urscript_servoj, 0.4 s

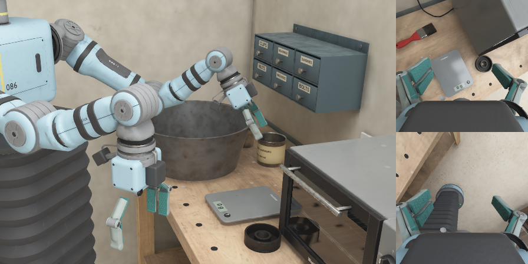R joints 70 0 45 0 -115 0, 553 -212 246, 0 0 -100, 0 -100 0, 120. L joints 47 21 82 17 -97 16, 583 352 248, 53 6 -84, 30 -94 13, 120. Torso joints 488. Camera 963 -823 702, -41 84 -35, 90 44 1
servoj([1.2160, -0.0013, 0.7938, -0.0029, -2.0093, -0.0012]) # right
rq_move(0) # right
servoj([0.8234, 0.3647, 1.4312, 0.2947, -1.6954, 0.2716]) # left
rq_move(0) # left
set_torso([0.488])

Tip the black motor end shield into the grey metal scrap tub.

servoj([1.2165, -0.0013, 0.7931, -0.0017, -2.0104, -0.0009]) # right
servoj([0.9473, 0.0126, 1.3473, -0.1356, -1.7461, 0.2961]) # left
